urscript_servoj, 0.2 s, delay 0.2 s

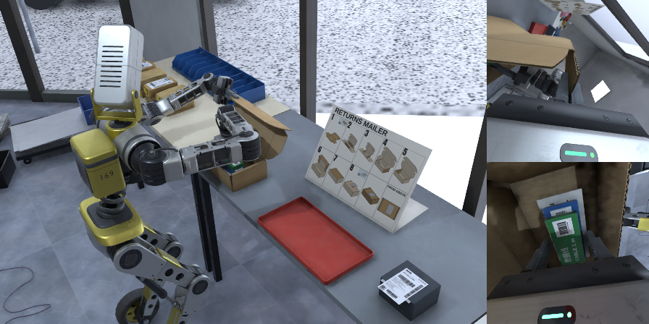R joints 90 18 -96 94 -91 84 -14, 429 -20 856, 0 0 -100, -100 0 0, 68. L joints 54 30 -29 67 129 -79 41, 547 113 1035, 0 -100 0, 39 0 92, 2. Torso joints 347. Base. Camera -350 -1436 1948, 42 71 -57, 83 -55 -7
servoj([1.5635, 0.3078, -1.6780, 1.6343, -1.5893, 1.4598, -0.2437]) # right
rq_move(98) # right
servoj([0.9359, 0.5187, -0.4996, 1.1610, 2.2581, -1.3864, 0.7234]) # left
rq_move(250) # left
set_torso([0.347])
set_base([0.000, 0.000, 0.0000])

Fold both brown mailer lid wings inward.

servoj([1.6114, 0.3958, -1.6068, 1.6887, -1.5090, 1.4956, -0.2679]) # right
rq_move(117) # right
servoj([0.9375, 0.5178, -0.5009, 1.1595, 2.2573, -1.3878, 0.7244]) # left
rq_move(255) # left
set_base([0.000, 0.000, 0.0002])
